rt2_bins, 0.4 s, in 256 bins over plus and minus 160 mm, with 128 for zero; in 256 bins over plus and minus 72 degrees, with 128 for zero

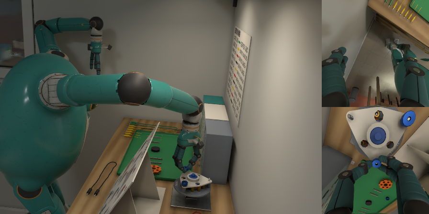R 452 -380 101, 0 -1 -100, -99 -16 0, 12, tips 0 -14 145, 12 15 147, -12 14 146. L 253 375 298, 0 0 -100, 0 -100 0, 126, tips 0 75 145, 12 -74 147, -12 -74 147. Base. Camera -59 -1386 691, 35 88 -31, 94 -34 7

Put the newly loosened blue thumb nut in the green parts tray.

0 127 129 129 128 128 212 255 128 128 128 128 128 128 128 128 128 128 128 128 128 128 128 0 128 128 128 128 128 128 128 128 128 128 128 128
